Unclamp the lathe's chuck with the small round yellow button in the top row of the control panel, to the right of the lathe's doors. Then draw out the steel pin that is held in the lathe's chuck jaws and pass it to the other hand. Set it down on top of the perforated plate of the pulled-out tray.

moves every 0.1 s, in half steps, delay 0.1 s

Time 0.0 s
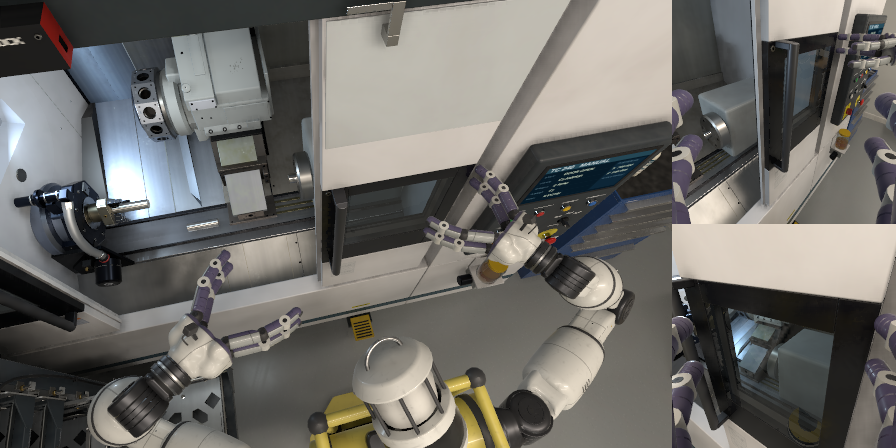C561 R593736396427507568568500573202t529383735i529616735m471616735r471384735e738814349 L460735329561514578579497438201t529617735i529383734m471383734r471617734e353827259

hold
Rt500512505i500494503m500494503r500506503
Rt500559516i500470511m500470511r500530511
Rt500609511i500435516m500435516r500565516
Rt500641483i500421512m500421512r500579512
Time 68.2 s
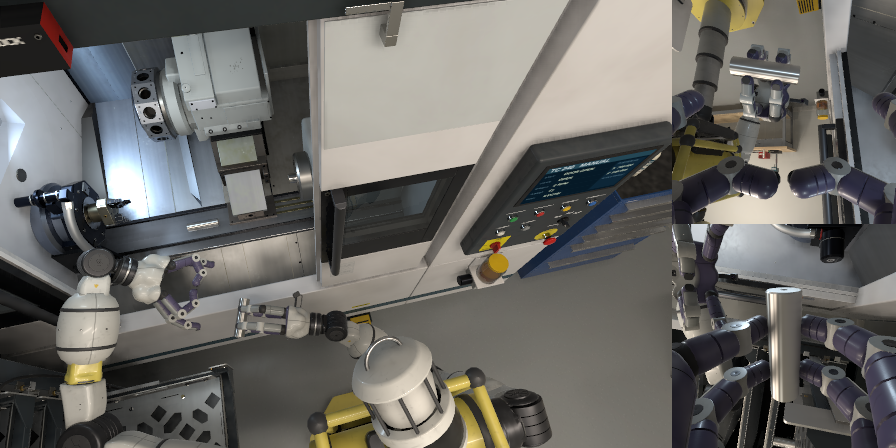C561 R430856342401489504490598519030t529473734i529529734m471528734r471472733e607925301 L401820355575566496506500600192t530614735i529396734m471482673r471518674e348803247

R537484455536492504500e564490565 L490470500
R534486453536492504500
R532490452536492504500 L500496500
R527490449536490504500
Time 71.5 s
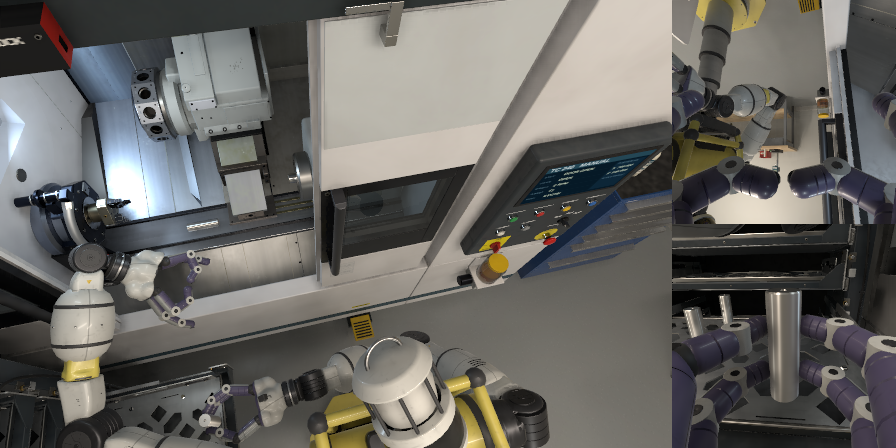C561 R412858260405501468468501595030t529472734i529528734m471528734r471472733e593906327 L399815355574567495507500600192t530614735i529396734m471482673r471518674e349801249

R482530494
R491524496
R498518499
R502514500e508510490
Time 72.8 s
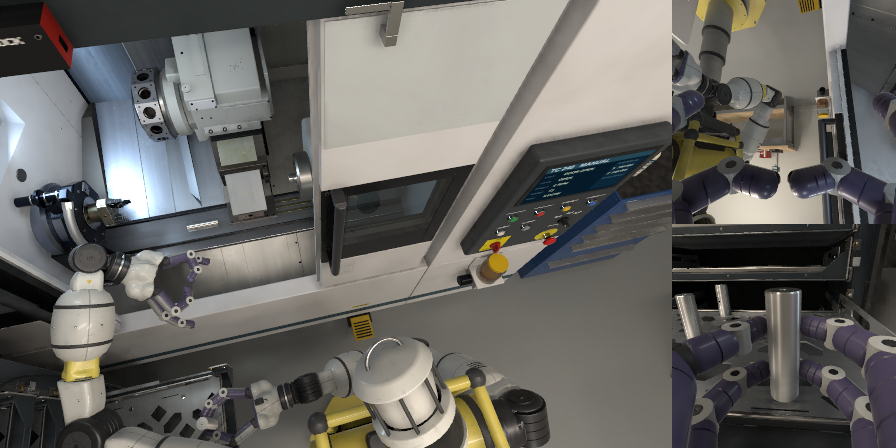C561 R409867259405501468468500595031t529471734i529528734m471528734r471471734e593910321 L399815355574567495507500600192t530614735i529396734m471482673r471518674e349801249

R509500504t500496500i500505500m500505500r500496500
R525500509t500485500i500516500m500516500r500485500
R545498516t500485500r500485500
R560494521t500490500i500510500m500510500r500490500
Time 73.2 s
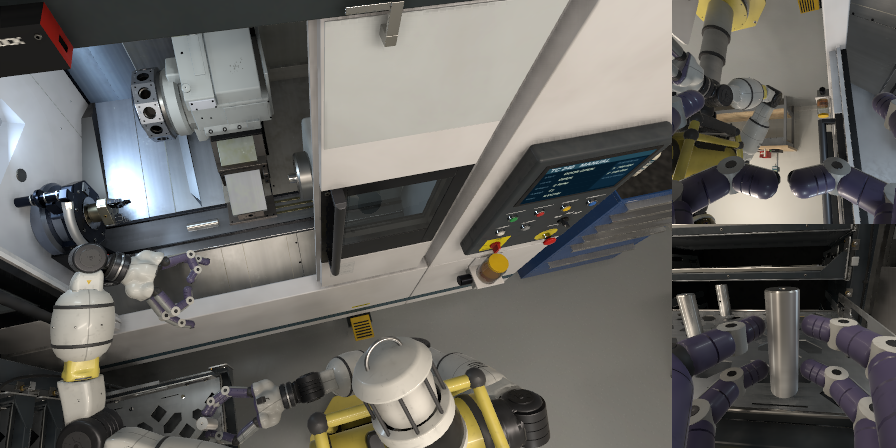C561 R412867260405501468468501595046t529464735i529535734m471535735r471465734e595911321 L399815355574567495507500600192t530614735i529396734m471482673r471518674e349801249

R574490526t500498500
R580484527
R578482525
R567482522
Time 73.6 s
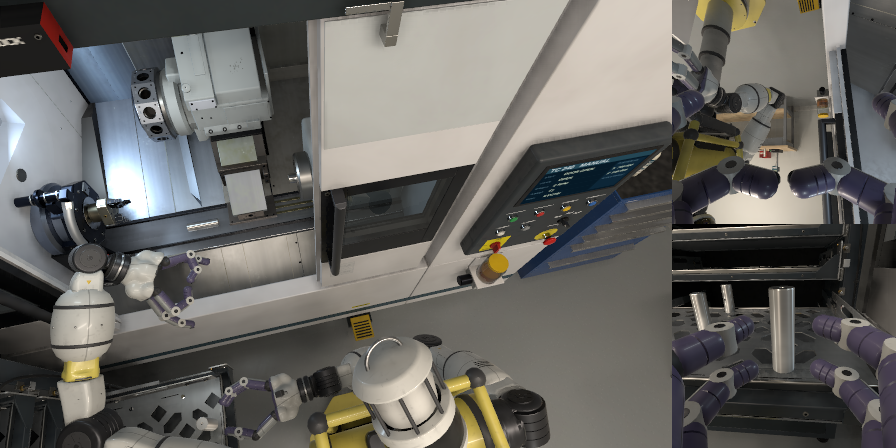C561 R427865266405501469469501595065t529454735i529545734m471545735r471455734e609913326 L399815355574567495506500600192t530614735i529396734m471482673r471518674e349801249

R549482515
R531486511
R516492507
hold
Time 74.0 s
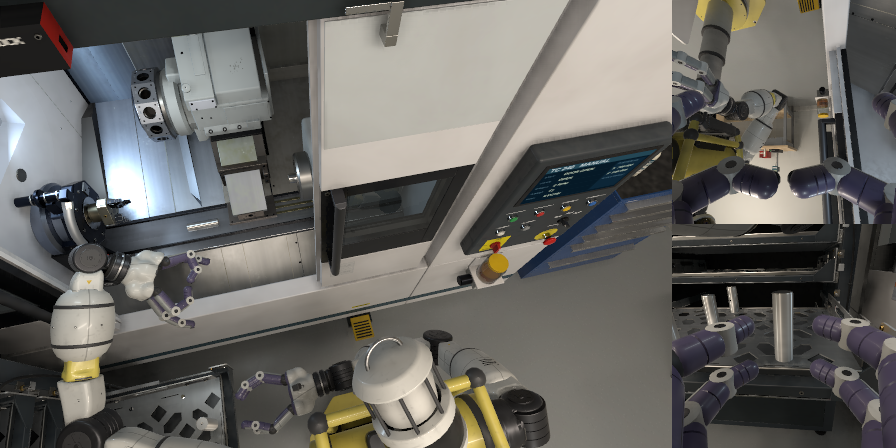C561 R439861269405501469469501595065t529455735i529545734m471545735r471455734e618913330 L399815355574567495506500600192t530614735i529396734m471482673r471518674e349801249

R500500498
hold
hold
hold
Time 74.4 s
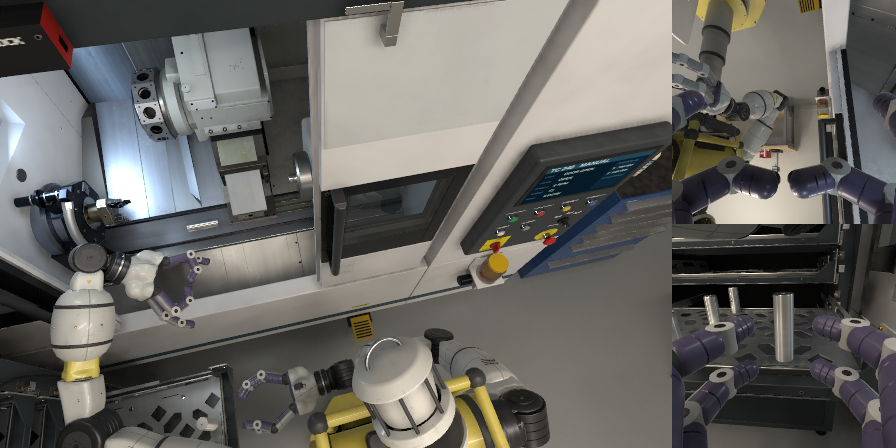C561 R440860269405501468468501595065t529455735i529545734m471545735r471455734e619913331 L399815355574567495507500600192t530614735i529396734m471482673r471518674e349801249

hold
hold
hold
hold
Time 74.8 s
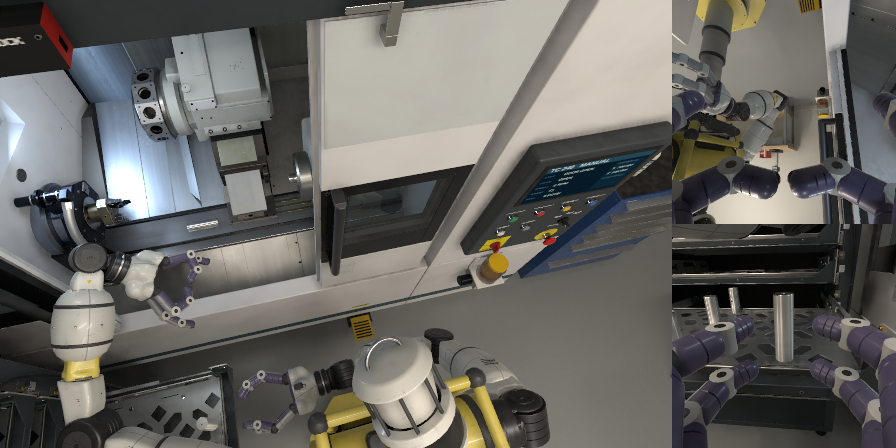C561 R440860269405500468468501595065t529455735i529545734m471545735r471455734e619913331 L399815355574567495507500600192t530614735i529396734m471482673r471518674e349801249

hold
hold
hold
hold
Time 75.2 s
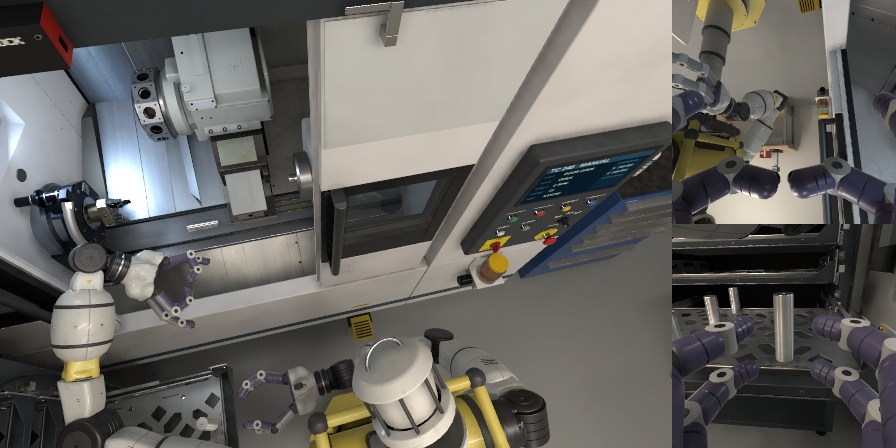C561 R440860269405500468468501595065t529455735i529545734m471545735r471455734e619913331 L399815355574567495507500600192t530614735i529396734m471482673r471518674e349801249

done
